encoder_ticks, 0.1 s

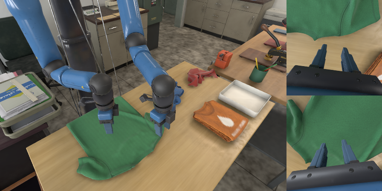R joints -11 1 107 -1 -107 -41, 433 -147 87, 2 -1 -100, -79 61 -2, 40. L joints -23 32 63 -4 -93 25, 596 7 95, 7 4 -100, -4 100 3, 40. Torso joints 747. Base. Camera 851 -333 650, -56 50 -66, 66 75 0
1918,2057,3265,2040,833,1579,40,1781,2417,2766,2007,994,2338,40,747,0,0,2048

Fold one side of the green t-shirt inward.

1891,2032,3288,2044,831,1647,35,1774,2415,2765,2004,995,2448,40,747,0,0,2048
